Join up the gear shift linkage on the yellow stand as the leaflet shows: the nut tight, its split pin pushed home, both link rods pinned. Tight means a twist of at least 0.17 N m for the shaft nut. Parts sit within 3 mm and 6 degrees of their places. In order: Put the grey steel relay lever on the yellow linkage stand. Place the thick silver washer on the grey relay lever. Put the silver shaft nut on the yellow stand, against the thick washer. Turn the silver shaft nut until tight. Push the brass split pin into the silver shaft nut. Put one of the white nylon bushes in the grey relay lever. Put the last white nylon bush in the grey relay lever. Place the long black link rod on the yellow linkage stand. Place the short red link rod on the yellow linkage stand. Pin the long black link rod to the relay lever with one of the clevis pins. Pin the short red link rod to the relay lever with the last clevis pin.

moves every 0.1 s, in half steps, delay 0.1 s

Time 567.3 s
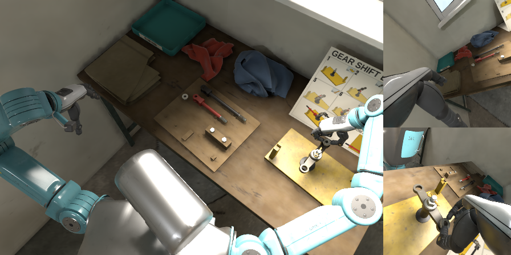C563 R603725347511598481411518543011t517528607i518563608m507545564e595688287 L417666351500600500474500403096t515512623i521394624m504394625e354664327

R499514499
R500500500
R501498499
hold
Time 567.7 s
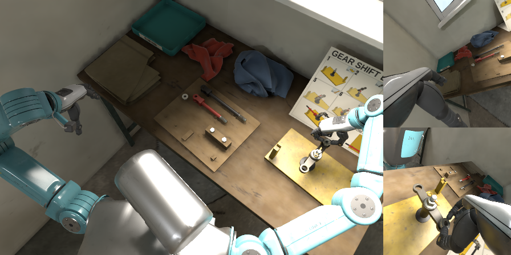C563 R603725347511598481411518543011t517528607i518563608m507545564e595688287 L417666351500600500474500403096t515512623i521394624m504394625e354664327

hold
hold
hold
R499502499
R499506499
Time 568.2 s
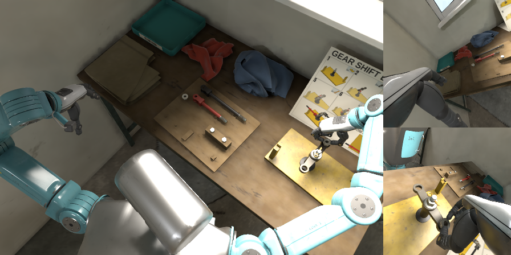C563 R603725347511598481411518543011t517528607i518563608m507545564e595688287 L417666351500600500474500403096t515512623i521394624m504394625e354664327

R499510499
R497514497
R500500500
hold
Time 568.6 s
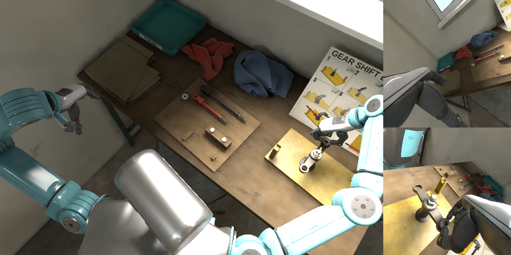C563 R603726347511598481411518543011t517528607i518563608m507545564e595689287 L417666351500600500474500403096t515512623i521394624m504394625e354664327

R500494500
hold
hold
hold
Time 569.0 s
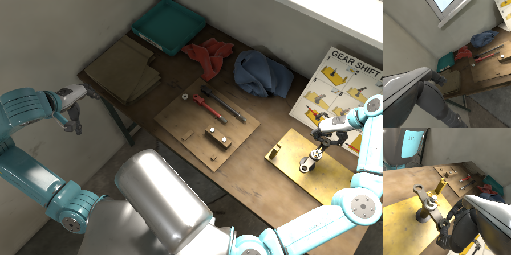C563 R603725347511598481411518543010t517529607i518563608m507545564e595689287 L417666351500600500474500403096t515512623i521394624m504394625e354664327

R500492500
R499484499
R499482499
R499484499
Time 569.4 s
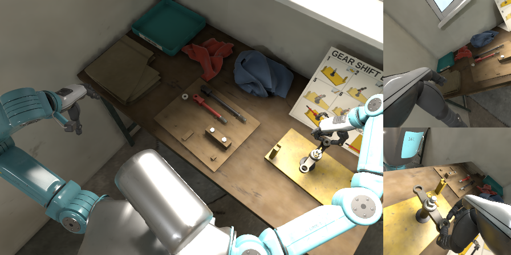C563 R603723347511598481411518543010t517529607i518563608m507545564e595688287 L417666351500600500474500403096t515512623i521394624m504394625e354664327

hold
hold
hold
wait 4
R503502500495500506500
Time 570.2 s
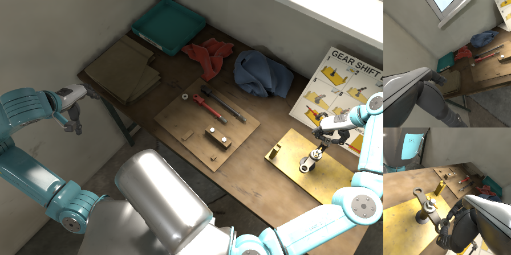C563 R603721347511598481411518543010t517529607i518563608m507545564e595687287 L417666351500600500474500403096t515512623i521394624m504394625e354664327

R504502501492500512500
R506504502492500515500
R504504504494500513500
R501502501495500509500
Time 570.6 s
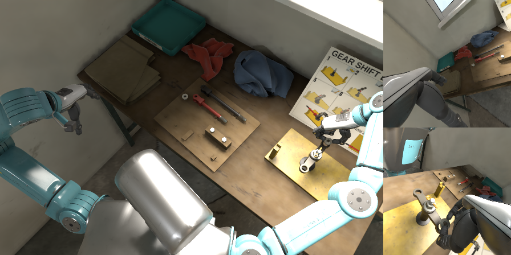C563 R604722347503597477410513542010t517529607i518563608m507545564e592688293 L417666351500600500474500403096t515512623i521394624m504394625e354664327

R500502500
hold
hold
hold
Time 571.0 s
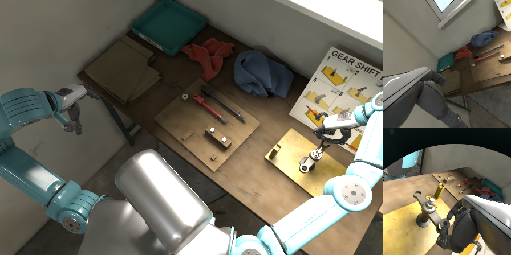C563 R604722347500597475410511542010t517529607i518563608m507545564e591688295 L417666351500600500474500403096t515512623i521394624m504394625e354664327

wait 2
R500502500501500501500
R501504499504500504500
R501508499504500504500
R500512500
R500512500
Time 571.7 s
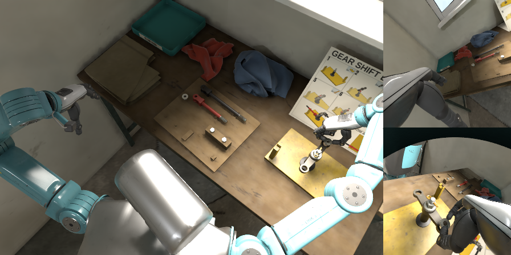C563 R604723347498597477410508542010t517529607i518563608m507545564e592689293 L417666351500600500474500403096t515512623i521394624m504394625e354664327

R500512500
R501512499
R503514500500500500500
R500500500
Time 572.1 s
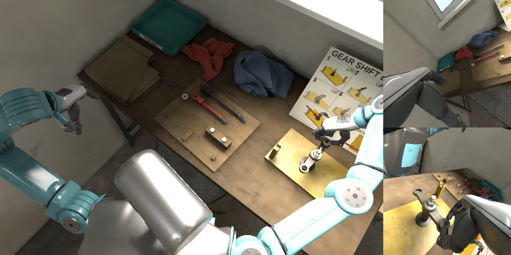C563 R603725347498597478410508542010t517529606i518564608m507545564e592690293 L417666351500600500474500403096t515512623i521394624m504394625e354664327

R501498499
hold
hold
hold
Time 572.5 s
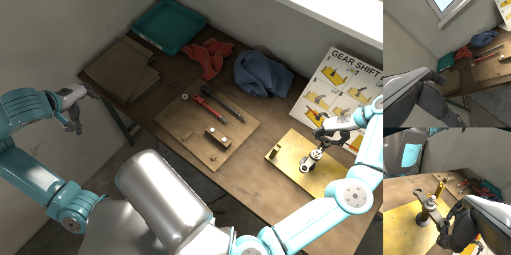C563 R604725347498597477410508542010t518529606i518564608m507545564e592690293 L417666351500600500474500403096t515512623i521394624m504394625e354664327

hold
hold
R501504499
R501508499
R500510500
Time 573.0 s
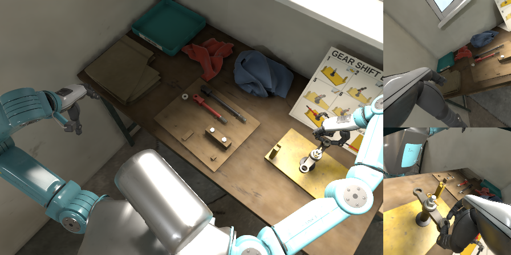C563 R604725347498597478410508542010t517529606i518564608m507545564e592690293 L417666351500600500474500403096t515512623i521394624m504394625e354664327

R500512500
R500500500
R501500499
hold
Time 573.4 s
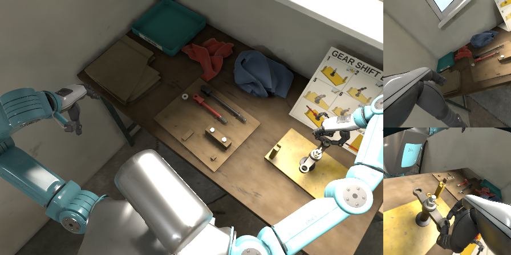C563 R604725347498597477410508542010t518529606i518564608m507545564e592690293 L417666351500600500474500403096t515512623i521394624m504394625e354664327

hold
hold
hold
R500490500
R500482500
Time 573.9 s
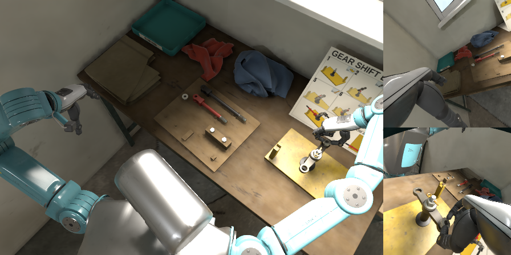C563 R604724347498597477410508542010t518529606i518564608m507545564e592689293 L417666351500600500474500403096t515512623i521394624m504394625e354664327

R500484500
hold
hold
hold
hold
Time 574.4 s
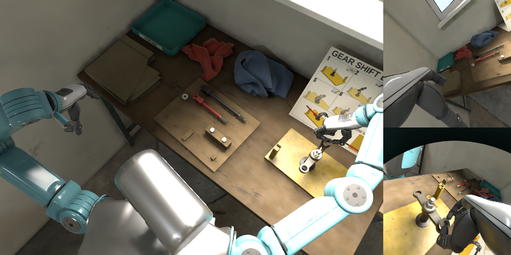C563 R604722347498597477410508542010t518529606i518564608m507545564e592689294 L417666351500600500474500403096t515512623i521394624m504394625e354664327

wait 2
R500500500510500501500
R501498499519500503500t500501500i501494497
R501498496524500506500
R500500497526500504500
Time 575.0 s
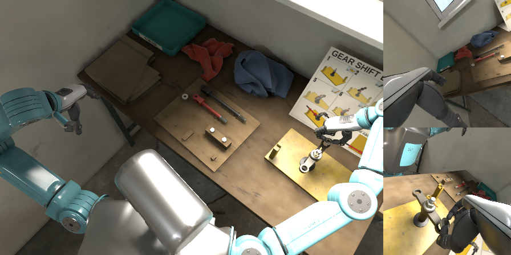C563 R604722347497599488409502542010t518529607i518563608m507545564e595690288 L417666351500600500474500403096t515512623i521394624m504394625e354664327

R499500499524500503500
R500500497521500503500
R501500499513500503500
hold
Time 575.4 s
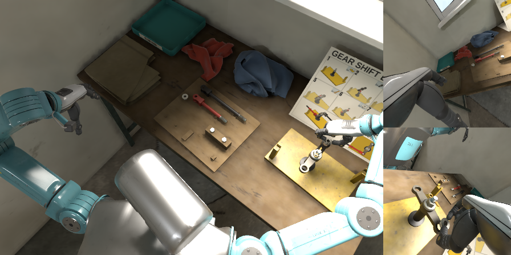C563 R604722347495600502409494542010t518528607i518563608m507545564e598693280 L417666351500600500474500403096t515512623i521394624m504394625e354664327

hold
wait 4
R499502499
R499506499500500494500
R499510499
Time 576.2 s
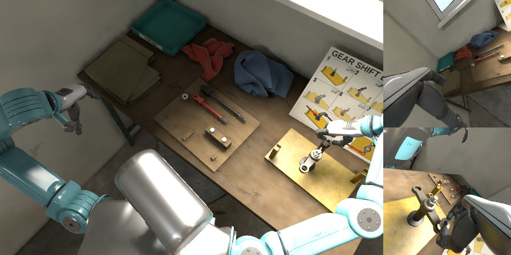C563 R603722347495600502409494542010t518528607i518563608m507545564e598693280 L417666351500600500474500403096t515512623i521394624m504394625e354664327

R500512500
R500512500
R500510500
R500512500499500499500
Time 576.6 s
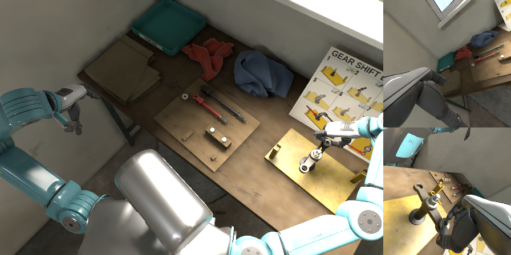C563 R603724347497600502409496542010t518528607i518563608m507545564e598693279 L417666351500600500474500403096t515512623i521394624m504394625e354664327

R500514497
R500498500500500500500
R500488500
hold
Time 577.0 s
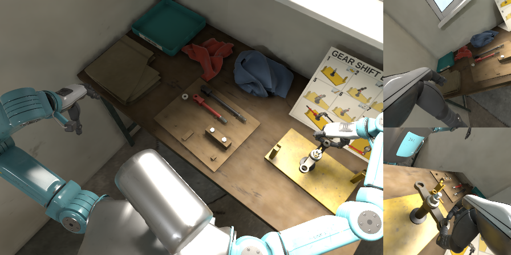C563 R604725347497600502409496542010t518528607i518563608m507545564e598694279 L417666351500600500474500403096t515512623i521394624m504394625e354664327

hold
hold
hold
R500504500
R501508499
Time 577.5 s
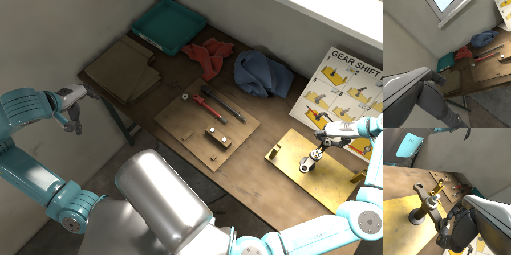C563 R603724347497600502409496542010t518528607i518563608m507545564e598694279 L417666351500600500474500403096t515512623i521394624m504394625e354664327

R501512499499500499500
R501512499
R501510499
Rt499502498
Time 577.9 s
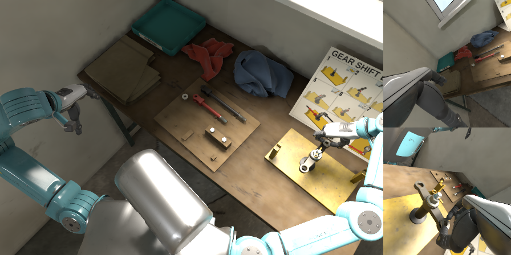C563 R603727347498600502409497542010t518528607i518563608m507545564e599694278 L417666351500600500474500403096t515512623i521394624m504394625e354664327

hold
hold
Rt500501499i501497499
Rt500500501i500499500
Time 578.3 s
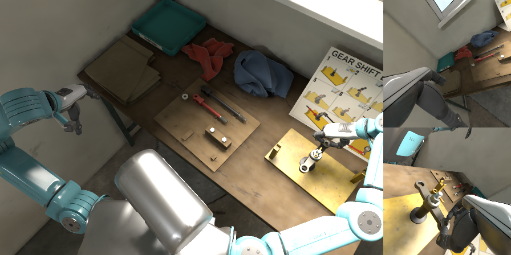C563 R603727347498600502409497542010t518529607i518563608m507545564e599694278 L417666351500600500474500403096t515512623i521394624m504394625e354664327

Rt500499500i500501500
R501502499t500498500i500502500
Rt500497501i500503500
Rt500496501
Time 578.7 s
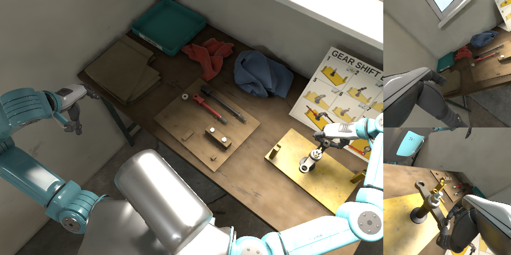C563 R604727347498600502409497542011t518528607i518564608m507545564e599694278 L417666351500600500474500403096t515512623i521394624m504394625e354664327

Rt499491500i499509500m500499503
Rt499494499i498511500m500500506
R500500500
Ri499502500m500500506
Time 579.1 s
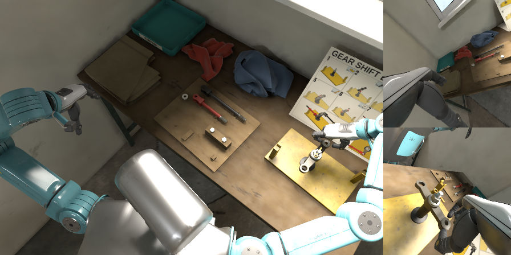C563 R604727347498600502409497542022t517521607i517572608m507544567e599695278 L417666351500600500474500403096t515512623i521394624m504394625e354664327

Rm500499505
hold
R500492500i500499500
R500476500
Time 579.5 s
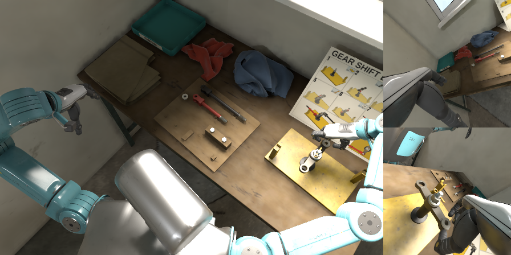C563 R604727347498600502409497542024t517520607i516574608m507543574e599694278 L417666351500600500474500403096t515512623i521394624m504394625e354664327

R500456500
R499442501500500497500
R499438501
R497442500498500496500
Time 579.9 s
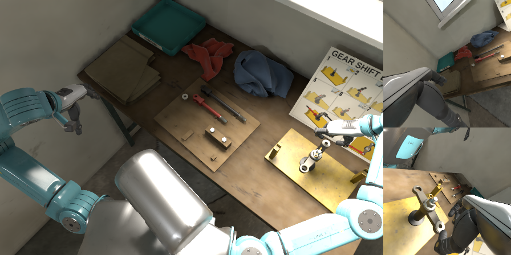C563 R604718347499600502409498542024t517520607i516574608m507543574e597690281 L417666351500600500474500403096t515512623i521394624m504394625e354664327

R499458499
R499478499
hold
hold
